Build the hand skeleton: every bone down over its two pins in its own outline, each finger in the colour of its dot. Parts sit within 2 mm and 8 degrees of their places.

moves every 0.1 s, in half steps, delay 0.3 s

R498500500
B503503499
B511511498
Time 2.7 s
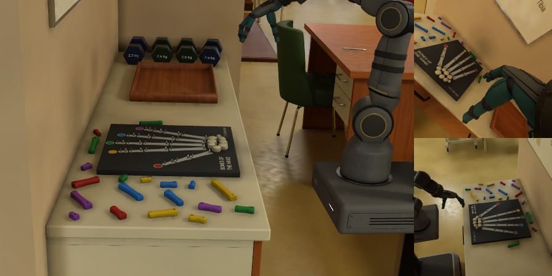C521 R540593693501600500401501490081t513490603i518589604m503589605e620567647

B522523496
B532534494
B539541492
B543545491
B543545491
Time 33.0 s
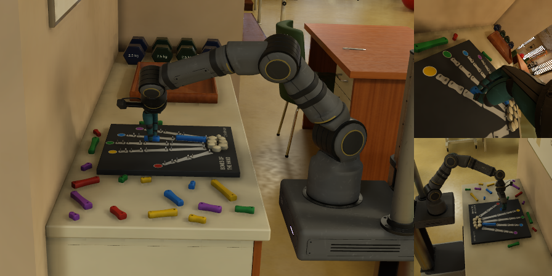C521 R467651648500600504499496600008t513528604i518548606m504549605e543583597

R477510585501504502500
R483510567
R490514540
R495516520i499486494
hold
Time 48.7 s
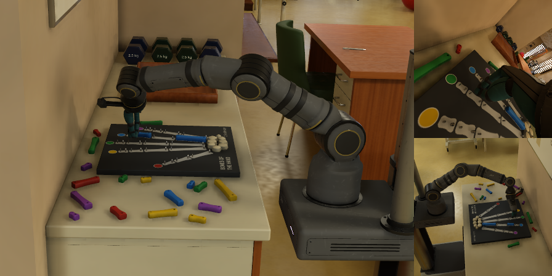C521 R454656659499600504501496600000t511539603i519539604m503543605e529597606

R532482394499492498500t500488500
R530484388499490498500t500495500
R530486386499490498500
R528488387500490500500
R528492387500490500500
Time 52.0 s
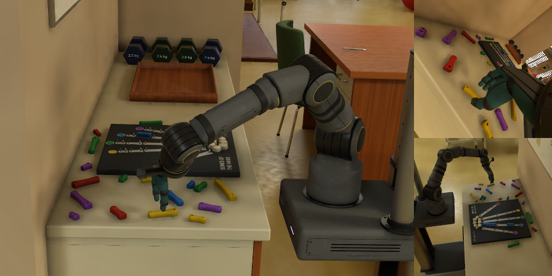C521 R481657560498600505471494595029t513519604i518560605m503561605e556588571

R499520502500498500500t499496501i500503501m500500501
R499514502
R501510502
hold
hold
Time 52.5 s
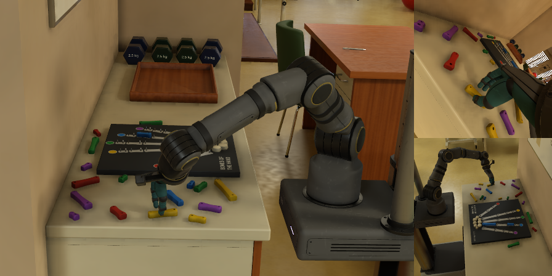C521 R481661562498600505471494595019t513525603i518555605m503558605e556589570

hold
hold
R498500501t500505500i500495500m500494500
R500502500
R501504502
Rt500504500i500495500m500494499
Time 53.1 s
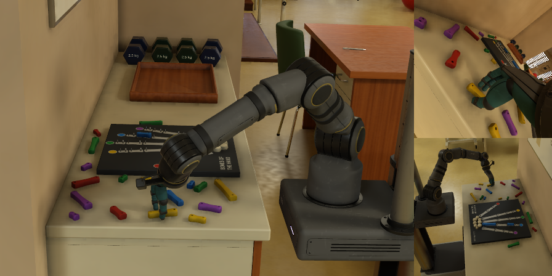C521 R481663562498600505470494595025t512521604i518558605m503559606e556589570

Ri500495500m500494500
Rt500503500i500495500
Rt500499500i500495500m501500500
R499502502t500504499i500498499m500499499
Rt501508498i500496498m500498498
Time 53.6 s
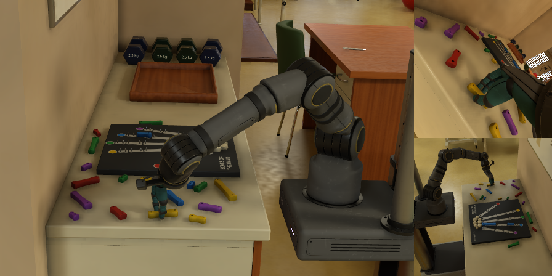C521 R481663561498600505470494595012t513525604i518551606m503550606e556589570

Rt501511497i499495498m500497498
hold
R499500502
R499494502m500497499
R499488502
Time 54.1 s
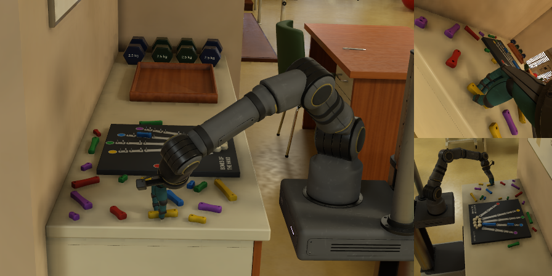C521 R481663561498600505470494595011t513526604i518550605m503549605e556589570

R499478502
R499470502
R499462502
R498458507
R497464519
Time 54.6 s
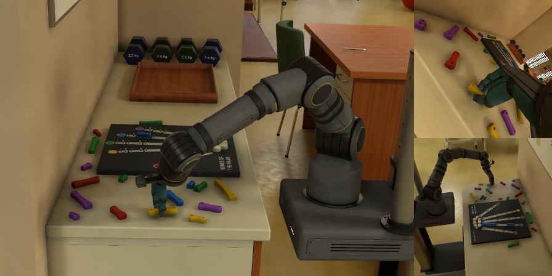C521 R481661562498600505470494595011t513527604i517550605m503549605e556589570

R494476539500502500500
R492488564
R491492583
R490492600500502500500
R488492611
